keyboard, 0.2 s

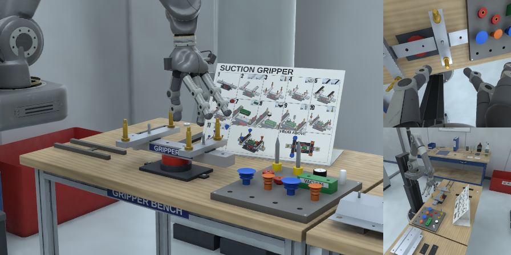R -11 361 1651, 4 100 -6, 60 -7 -79, 79, tips 0 -50 183, 30 125 157, 0 52 184, -30 125 157. Base. Camera 555, 0 24 97, 100 1 0

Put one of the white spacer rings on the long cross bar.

> z73 thumb 0 -10 -2 middle 0 14 -3
